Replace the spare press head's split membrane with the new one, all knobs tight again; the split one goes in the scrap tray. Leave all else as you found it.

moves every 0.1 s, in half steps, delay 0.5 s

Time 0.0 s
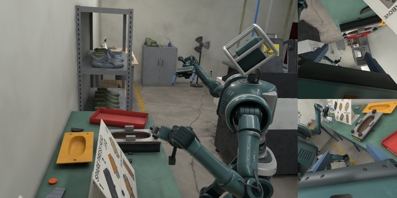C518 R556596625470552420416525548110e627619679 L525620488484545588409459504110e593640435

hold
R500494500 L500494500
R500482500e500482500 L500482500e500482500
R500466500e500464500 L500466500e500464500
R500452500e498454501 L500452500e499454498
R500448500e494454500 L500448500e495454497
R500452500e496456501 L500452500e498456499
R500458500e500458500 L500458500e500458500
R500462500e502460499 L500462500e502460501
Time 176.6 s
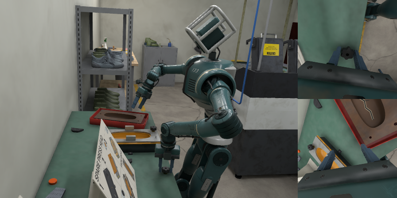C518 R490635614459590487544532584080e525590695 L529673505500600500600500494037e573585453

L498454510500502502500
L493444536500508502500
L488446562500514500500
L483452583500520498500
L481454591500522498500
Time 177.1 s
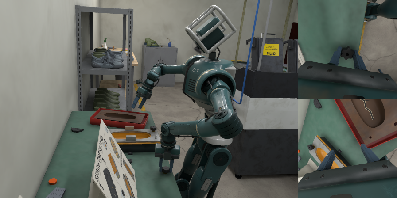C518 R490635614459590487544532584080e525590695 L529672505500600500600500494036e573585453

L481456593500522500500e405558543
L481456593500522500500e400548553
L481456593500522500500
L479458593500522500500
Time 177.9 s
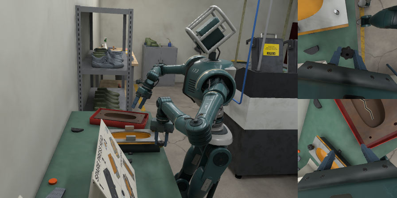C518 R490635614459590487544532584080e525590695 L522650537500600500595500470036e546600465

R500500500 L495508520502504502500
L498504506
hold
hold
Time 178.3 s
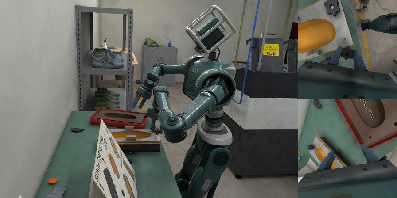C518 R490635614459590487544532584080e525590695 L519644552500600500590500457036e532605478

L504510502
L506520502
L504520502
L500516500
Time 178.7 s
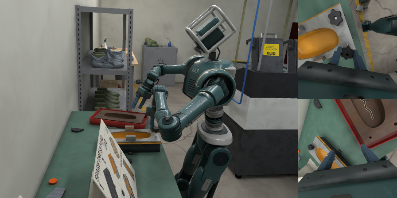C518 R490635614459590487544532584080e525590695 L518645556499600500589501455036e528606483

L500514500
L500512500
L502510500
hold
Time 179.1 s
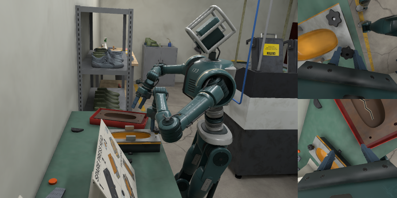C518 R490635614459590487544532584080e525590695 L518648557499600500589501455036e528608483

hold
hold
L500504502
L500510502
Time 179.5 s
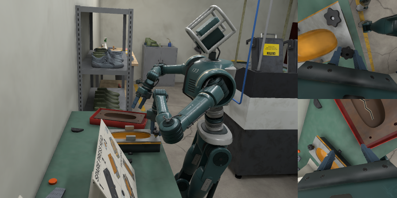C518 R490636614459590487544532584080e525590695 L518650557499600500589501455036e529609483

L502514502
L502514500500508500500
L502508500500546498500
L502504502500586500500e490478496
L502504502500608500500
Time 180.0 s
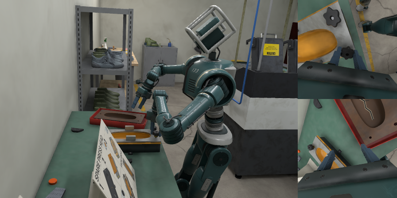C518 R490635614459590487544532584080e525590695 L518652557499600500589501455036e530609483

L502504502498612500500
L502504502498612500500
L502504502498612500500
L502504502500614500500
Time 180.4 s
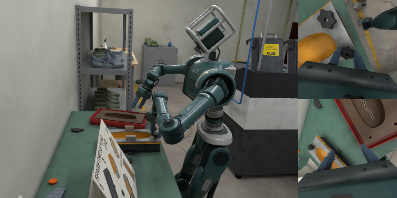C518 R490635614459590487544532584080e525590695 L518653556499600500578500437036e530609483

L502504504500614500500
L502504504498612500500e488476500
L502504504498612500500
L502504504500614500500
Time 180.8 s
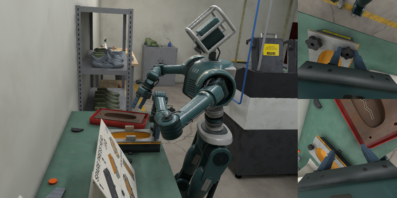C518 R490635614459590487544532584080e525591695 L518653556499600500509500400036e527604482

L502504504500614502500
L502504504500612502500
L504504504500612502500
L504504506500614502500
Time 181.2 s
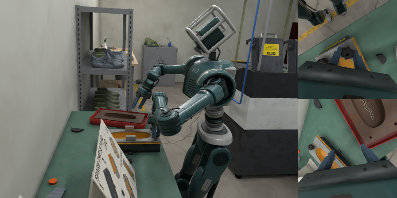C518 R490635614459590487544532584080e525590695 L518653556499600500435499424036e526600481

L504504506500614502500e490478504
L504504506500614502500
L506504506500614502500
L506504504500612502500
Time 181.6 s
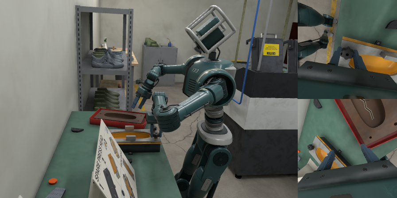C518 R490636614459590487544532584080e525590695 L518653556499600500400499495036e525596481

L506504504500612500500
L506504504500614500500
L506504504500614500500
L506504504500614500500e492478504
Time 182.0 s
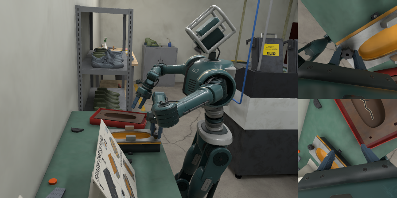C518 R490636614459590487544532584080e525591695 L518653556499600500435499576036e523590481

L506504504500612500500
L506504504500612500500
L506504502500606500500
L506504502500570500500
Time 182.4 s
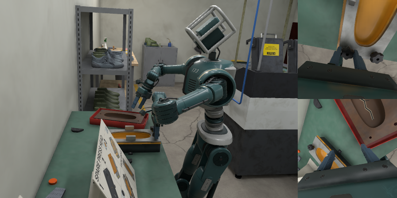C518 R490636614459590487544532584080e525591695 L518653556499600500499500600036e522588481

hold
L506504502
hold
L506504502498502500514
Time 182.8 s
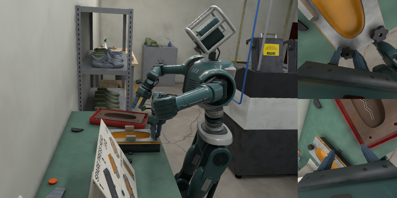C518 R490636614459590487544532584080e525591695 L518653556499600501571500571036e521584482

L506504502498502500511
L504504502500500500500
hold
L500500498500492500500
L500498500500456500500
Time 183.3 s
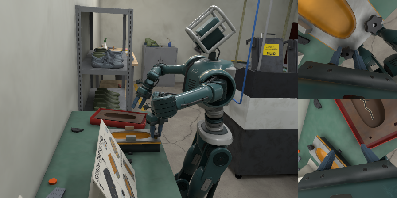C518 R490636614459590487544532584080e525591695 L518653557499600501584500555036e520583482

L500498500500416500500
L498500500500394500500
L498500500502388498500
L500500500502390498500e506512496
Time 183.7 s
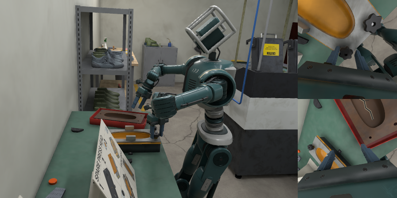C518 R490635614459590487544532584080e525591695 L519654557500600501584500554047e520583483

L500500500500390500500
L500500500500390500500
L500500500500388500500
L500500500500388500500
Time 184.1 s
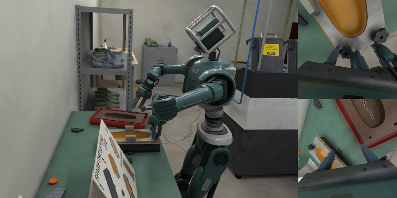C518 R490635614459590487544532584080e525591695 L518654557499600500538500593047e521587482

L500500500502390500500
L500500500502390500500e506514498
L500500500500390498500
L500500500500388498500
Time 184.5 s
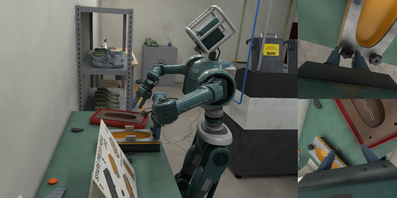C518 R490635614459590487544532584080e525590695 L518654557499600500469499595047e522589482

L500500500502390500500
L500500500500390500500
L500500500500390500500
L498500500500390500500e504514502
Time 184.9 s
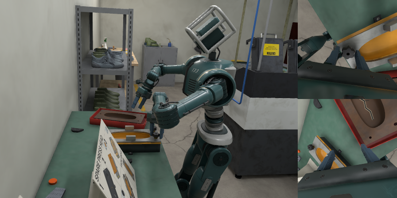C518 R490635614459590487544532584080e525591695 L518654557499600500410499544047e523593481

L500500500502388500500
L500500500502388500500
L502500500500390498500
L500500500500390498500
